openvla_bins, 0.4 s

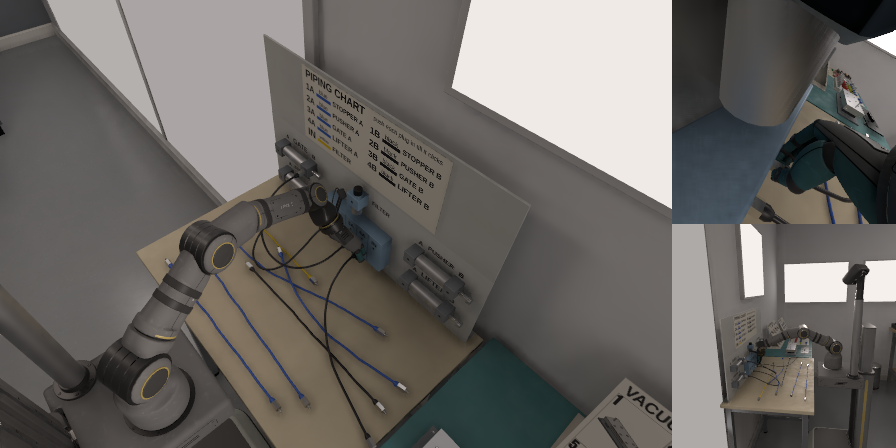R 56 77 1235, 21 46 86, 64 60 -47, 7, tips 9 30 103, 16 50 105, 3 50 105. Base. Camera 1058, 1 -66 -75

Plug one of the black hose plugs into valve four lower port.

128 128 129 128 128 128 0 129 128 127 128 128 128 128 128 128 128 128 128
